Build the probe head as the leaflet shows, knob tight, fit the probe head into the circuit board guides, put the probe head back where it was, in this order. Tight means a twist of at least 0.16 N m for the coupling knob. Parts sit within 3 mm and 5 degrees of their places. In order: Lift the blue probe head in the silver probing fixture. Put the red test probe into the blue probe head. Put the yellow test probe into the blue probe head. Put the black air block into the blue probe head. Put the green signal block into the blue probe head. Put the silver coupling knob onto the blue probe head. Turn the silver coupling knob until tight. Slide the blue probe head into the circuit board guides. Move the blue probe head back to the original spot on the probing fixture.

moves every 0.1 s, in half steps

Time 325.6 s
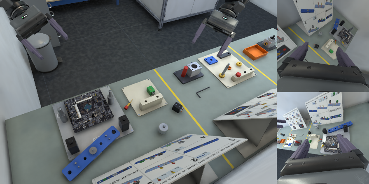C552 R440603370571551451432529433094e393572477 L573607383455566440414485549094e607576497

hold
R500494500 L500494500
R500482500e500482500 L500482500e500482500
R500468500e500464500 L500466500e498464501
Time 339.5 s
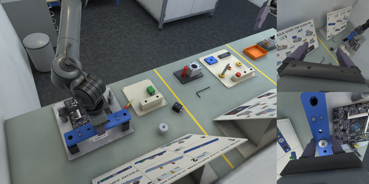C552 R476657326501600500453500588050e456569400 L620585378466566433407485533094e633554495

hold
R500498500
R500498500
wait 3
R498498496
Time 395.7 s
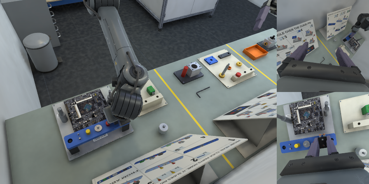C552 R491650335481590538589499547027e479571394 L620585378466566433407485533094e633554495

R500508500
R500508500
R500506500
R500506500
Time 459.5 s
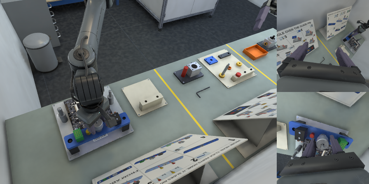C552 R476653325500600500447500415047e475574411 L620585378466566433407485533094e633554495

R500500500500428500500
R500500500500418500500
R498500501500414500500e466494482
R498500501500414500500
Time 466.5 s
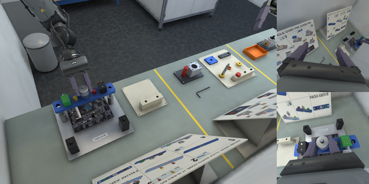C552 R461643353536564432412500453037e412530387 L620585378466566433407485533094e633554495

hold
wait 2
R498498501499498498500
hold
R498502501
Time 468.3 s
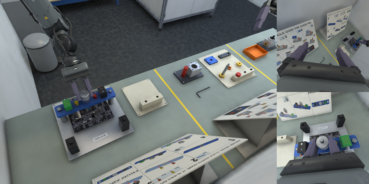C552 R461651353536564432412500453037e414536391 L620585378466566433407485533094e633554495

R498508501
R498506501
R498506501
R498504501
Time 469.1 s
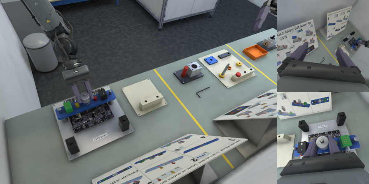C552 R461654353536564432412500453037e416539393 L620585378466566433407485533094e633554495

R498496501500500500500
hold
hold
hold
hold
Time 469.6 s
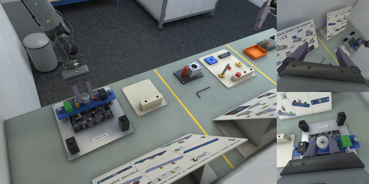C552 R461654353536564432412500453037e416539393 L620585378466566433407485533094e633554495

hold
R500500500500500500515
hold
hold
hold
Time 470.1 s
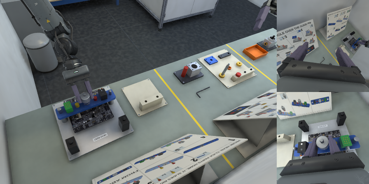C552 R461654353536564432412500453045e416539393 L620585378466566433407485533094e633554495

hold
hold
hold
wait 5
R498502501512500505500
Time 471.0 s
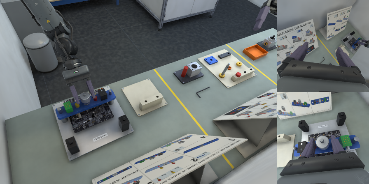C552 R461654353536565433412500453052e416539393 L620585378466566433407485533094e633554495

R499502503527500513500
R497502499537500519500
R499504503544500524500
R498502505549498524500
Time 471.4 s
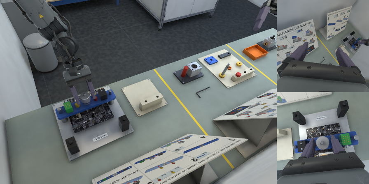C552 R461655354524586455412500453052e413528381 L620585378466566433407485533094e633554495

R498500505550498526495
R497500506550500526500
R497500508547500525500
R496498505541500524500
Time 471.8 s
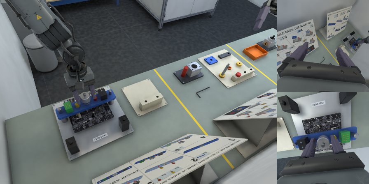C552 R460655355507599488412500453047e416520370 L620585378466566433407485533094e633554495

R496498505534500518500
R499498503519500510500
R501500502506500503500
hold
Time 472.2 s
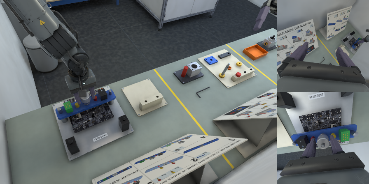C552 R460655356500600500412500453047e419522367 L620585378466566433407485533094e633554495

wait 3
R500500500500500500460
R500500500500500500460
R500500500500500500460
hold
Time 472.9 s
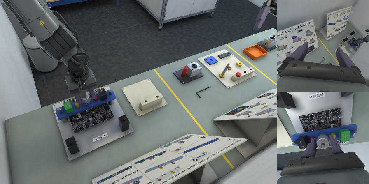C552 R460655356500600500412500453038e419522367 L620585378466566433407485533094e633554495

R500500500500500500462
hold
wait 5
R500494500
R500486500
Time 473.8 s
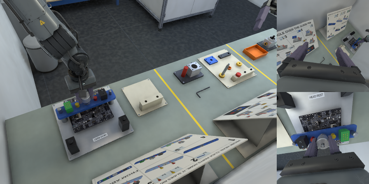C552 R460655356500600499412500453037e419522367 L620585378466566433407485533094e633554495

R500472500
R500460500
R500452500
R500454500
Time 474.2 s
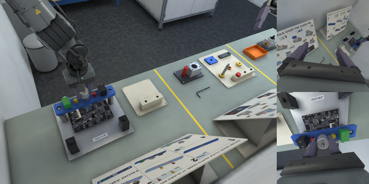C552 R460646356500600500412500453037e417515365 L620585378466566433407485533094e633554495

R500462500
R499470498500502500500
R503478492500516500500
R505484484500536500500
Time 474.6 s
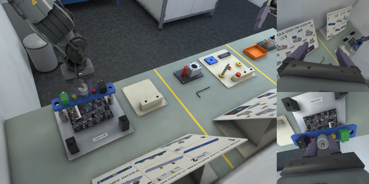C552 R460641355500600500408500461037e417510363 L620585378466566433407485533094e633554495

R512490471499556498500
R514494461500572500500
R518496457500578500500
R518496457500580500500
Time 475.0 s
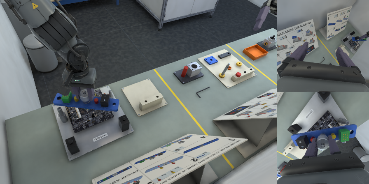C552 R464641347500600500401500516037e418513363 L620585378466566433407485533094e633554495

R515496456500578500500
R517494455497578499500
R518494457497580499500
R516496458500578500500
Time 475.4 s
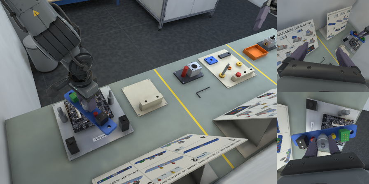C552 R467641338500600500429500570037e420518364 L620585378466566433407485533094e633554495

R517496455500578500500
R517494455500580500500
R515494456500580500500
R515496454499578498500
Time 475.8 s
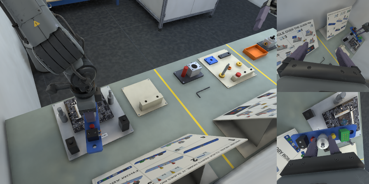C552 R471641328500600500483500599037e423526364 L620585378466566433407485533094e633554495

R515496454497578499500
R515494456498578501500
R517496455500580500500
R517500455500580500500
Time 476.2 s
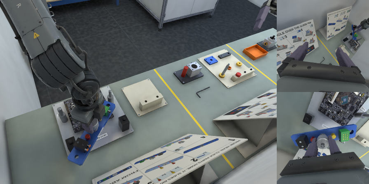C552 R474641318500600500544500590037e429533364 L620585378466566433407485533094e633554495

R515504456500578500500
R514508457500576500500
R511514465500566500500
R508520476497548499500
